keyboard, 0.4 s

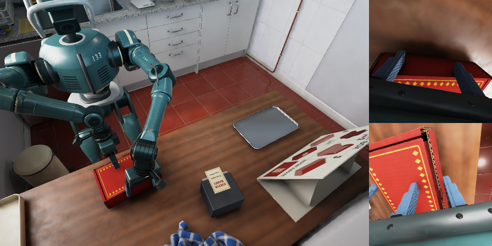R -265 702 425, 14 97 -22, -50 26 83, 46. L -150 727 328, -18 98 -11, -84 -21 -51, 90. Base. Camera 1637, 1 75 66, 100 -1 0

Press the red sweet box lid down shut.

R> f2 x1
